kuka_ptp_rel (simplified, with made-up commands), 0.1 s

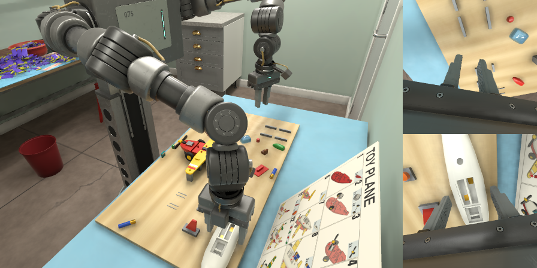R joints 93 12 -137 46 -54 33 -150, 679 -292 840, 0 0 -100, 97 23 0, 68. L joints 104 25 -116 108 -68 6 -28, 497 194 917, 0 0 -100, -33 -94 0, 27. Torso joints 729. Camera 883 -587 1364, -55 62 -56, 77 64 -4

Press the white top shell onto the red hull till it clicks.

R: PTP_REL {A1 -0.28, A2 0.06, A3 0.04, A4 0.04, A5 0.23, A6 -0.25, A7 0.09}
L: PTP_REL {A1 0.02, A2 0.00, A3 0.01, A4 0.06, A5 -0.01, A6 -0.02, A7 0.05}
